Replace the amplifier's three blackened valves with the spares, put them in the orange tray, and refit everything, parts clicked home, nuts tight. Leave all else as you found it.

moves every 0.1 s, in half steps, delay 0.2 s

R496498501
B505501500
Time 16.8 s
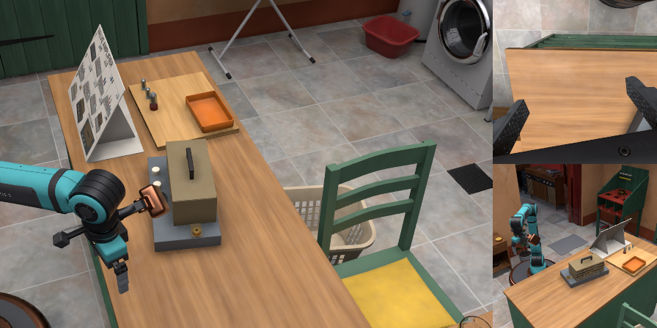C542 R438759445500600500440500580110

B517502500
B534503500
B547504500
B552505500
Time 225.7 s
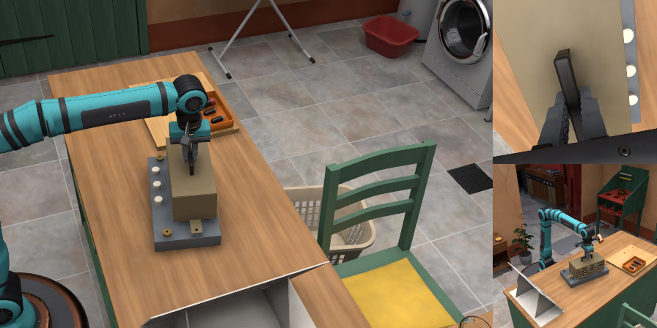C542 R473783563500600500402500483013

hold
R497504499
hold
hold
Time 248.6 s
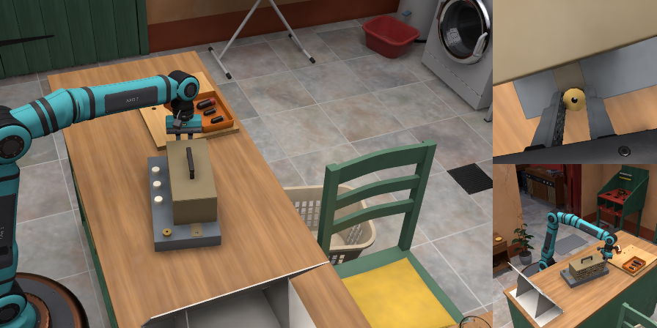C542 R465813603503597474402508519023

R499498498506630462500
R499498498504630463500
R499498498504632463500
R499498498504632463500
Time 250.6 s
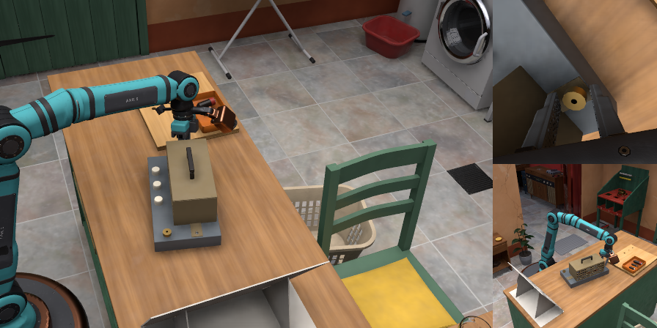C542 R465813603505596474494526596034

R500498500494368536500
R499498498494368536500
R499498498495368535500
R497498499495370535500
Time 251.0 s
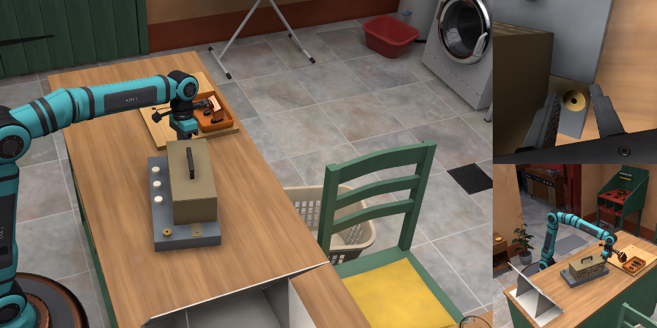C542 R465813603505596474431522569034

R499498498494370536500
R500498500494370536500
R499498498493370534500
R497496499494370536500
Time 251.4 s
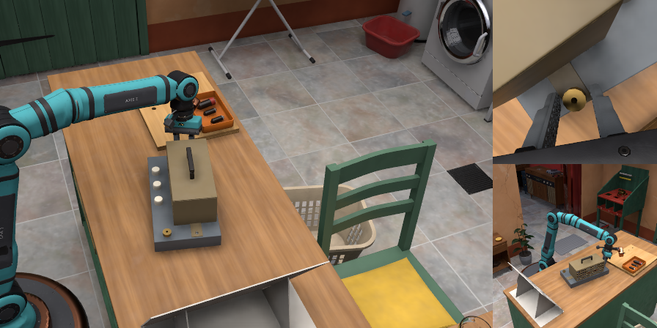C542 R465813603505596474401502489034

R497496499494368536500
R497498499494368536500
R499498498493370534500
R499498498493370534500
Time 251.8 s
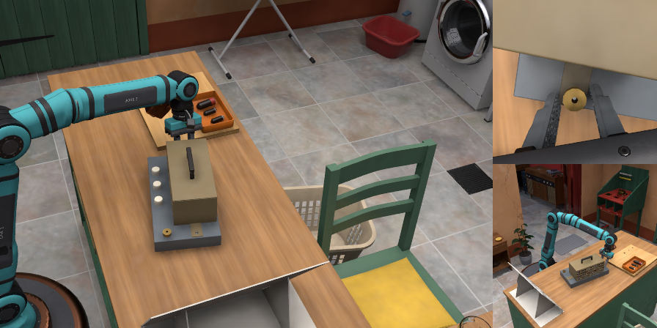C542 R465813603505597475439483423034

R499496498492378532500
R498496501496410525500
R498498501496450514485
R497498499499492503500
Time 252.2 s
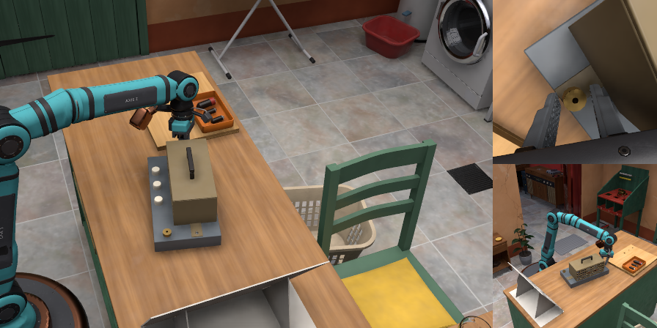C542 R465813603505597475501474403034

R499498498500526494500
R499498498504568482500
R499498498505602473500
R499500498505622466494
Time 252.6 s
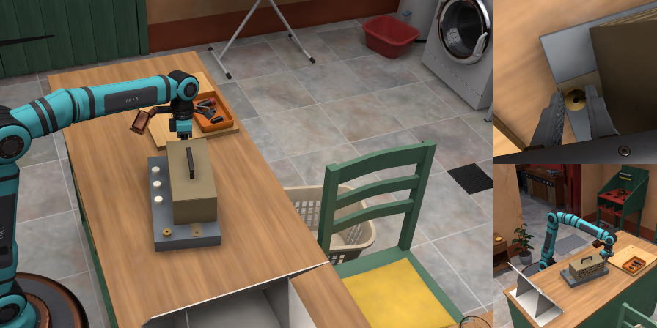C542 R465813603504597474500474403024

R497500499507630466500
R497500499506630464500
R497498499508632463500
R499498498506632464500
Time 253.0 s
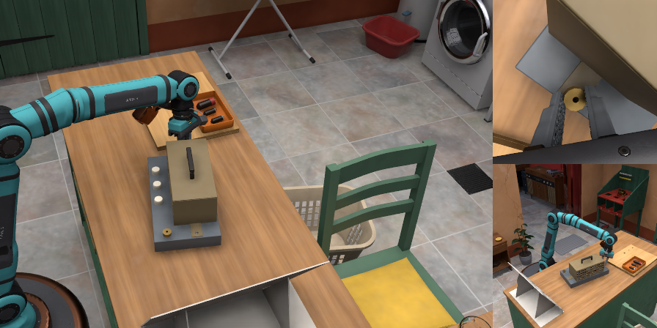C542 R465813603504596474430484430023

R499498498507630466500
R499498498507630466500
R499498498506630464500
R501496497508632461500
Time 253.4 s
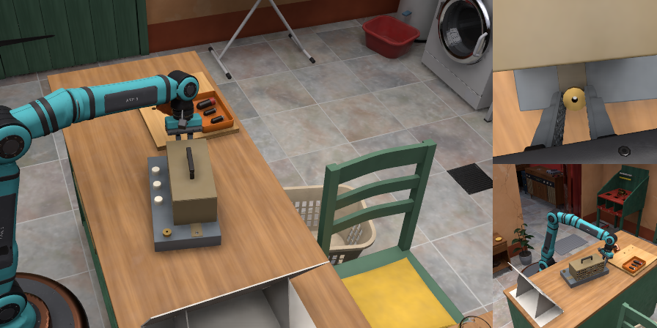C542 R465813603503596474400503499022

R501496496505630460500
R499498496505630460500
R499498496504630463500
R499498496504632463500
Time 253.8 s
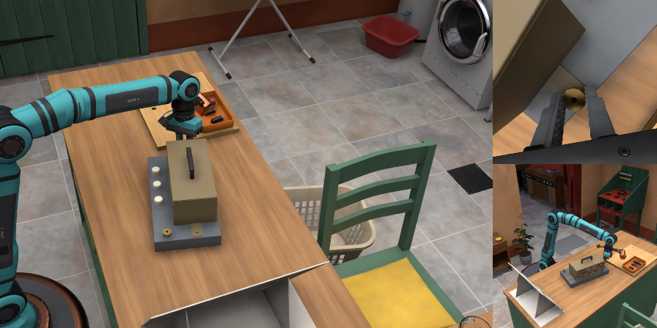C542 R465813603503597475431520569023

R499498498505632465500
R499498498504632463500
R499498498505630465500
R501498497503618467500
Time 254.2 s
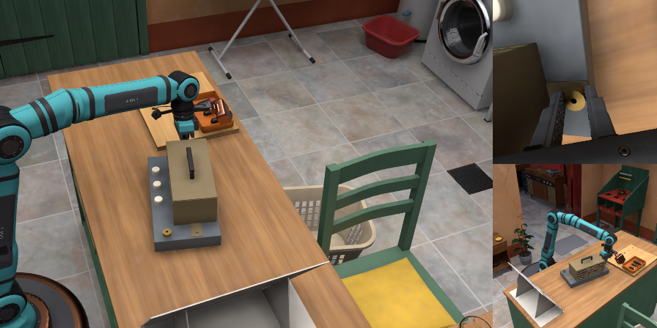C542 R465813603504597476495525597023

R501498497501580478500
hold
hold
hold
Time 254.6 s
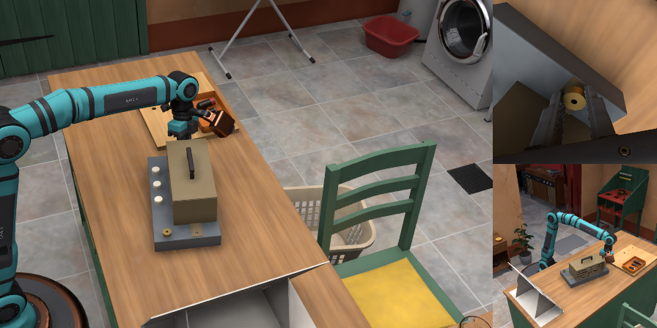C542 R465813603505597475555518581023

hold
R499498498499492503514
R499498498498478505511
R499498498496442514500
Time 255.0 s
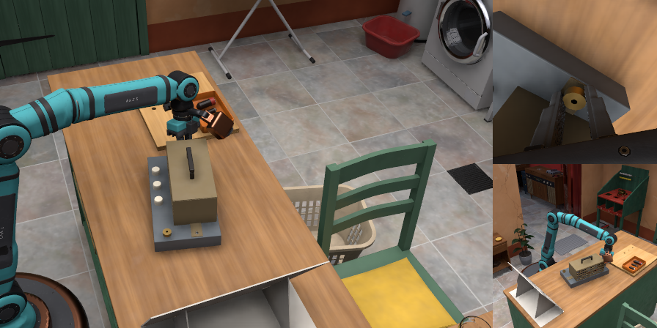C542 R465813603505597475556519581033

R497498499496406525500
R497498497494382532500
R497498497495372534500
R499498498495370534500
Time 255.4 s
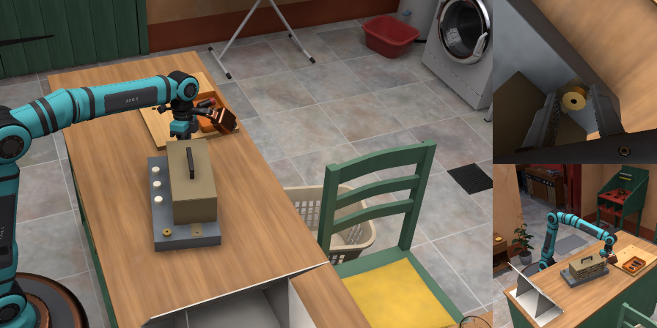C542 R465813603505597474514525596034

R499496498495368534500
R499496498494368536500
R499496498494368536500
R499498498494370536500
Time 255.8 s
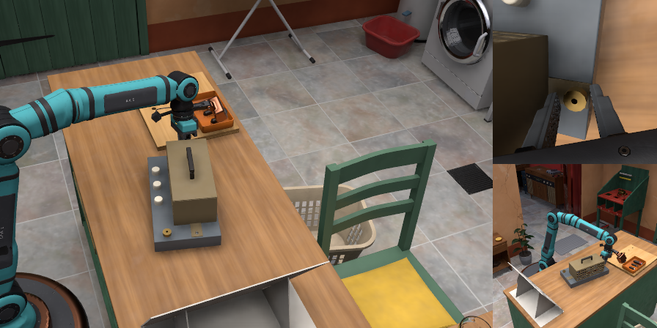C542 R465813603505596474431522569034

R497498499495370535500
R497496499495370535500
R497496499495368535500
R499496498493368534500
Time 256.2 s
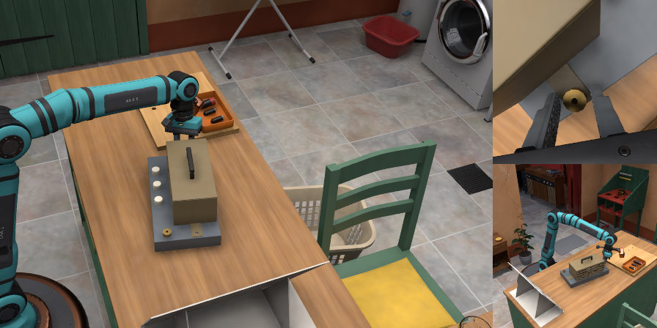C542 R465813603505597475400505499034

R499498498493368534500
R499498498493370534500
R499498498494370536500
R500496500494370536500
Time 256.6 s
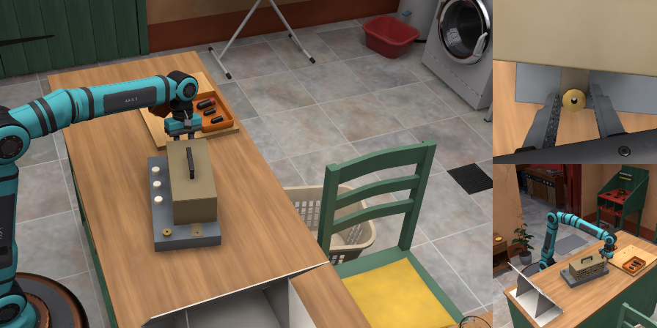C542 R465813603505597475424487436034

R500496500493370534500
R498498501492378532500
R497498499493410523500
R497498499496450514485
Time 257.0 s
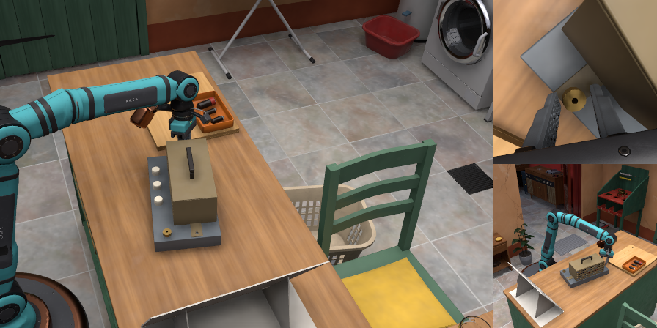C542 R465813603505597475501475403034

R497498499499492503500
R497500499502526493500
R499498496502568482500
R499498498505602473500
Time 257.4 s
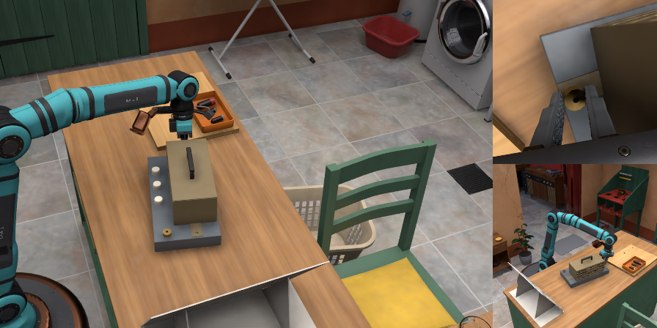C542 R465813603505597475510474404024

R499498498505624466494
R499498498506632464500
R499498498506632464500
R499498498507632466500
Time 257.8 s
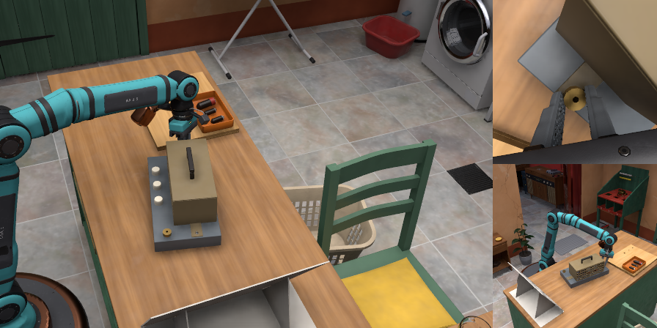C542 R465813603505596474438482424023

R499498498509632465500
R497498499506630464500
R497500499506630464500
R497500499506630464500
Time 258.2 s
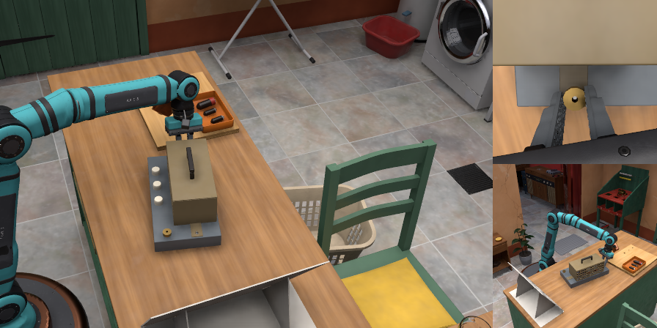C542 R465813603504597474402499480022

R499500498508632461500
R499498498506632462500
R499498498506632462500
R499498498504630463500
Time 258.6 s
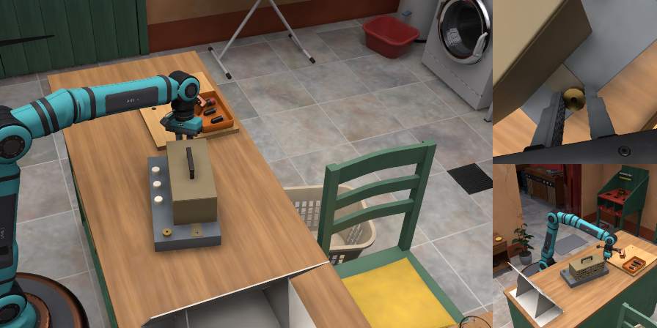C542 R465813603503597475418517555023

R499498498504630463500
R497498499504630463500
R497498499505632465500
R497496499505632465500
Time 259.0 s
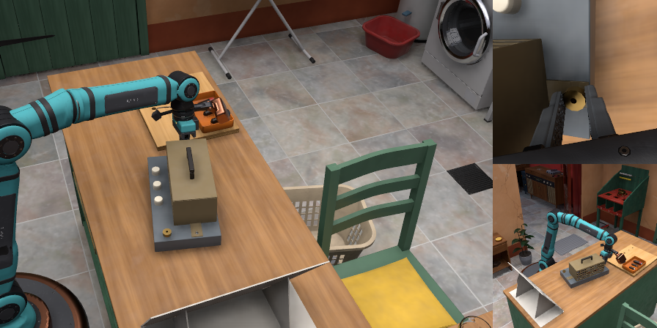C542 R465813603504597475494525597024

R497496499504618469500
R497496499501580478500
hold
hold
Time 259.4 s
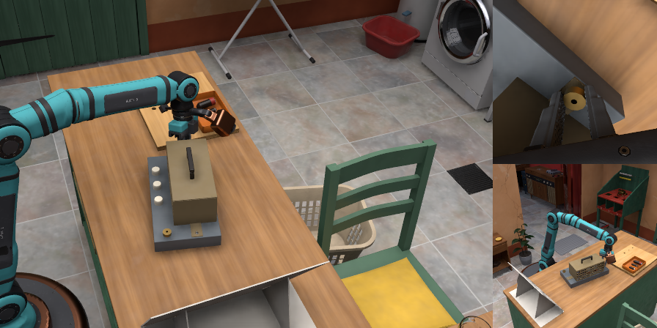C542 R465813603505597475555519581023

R497496499500502500500
hold
R497496499500500500514
R499496498501494502511
R500496500499486504500
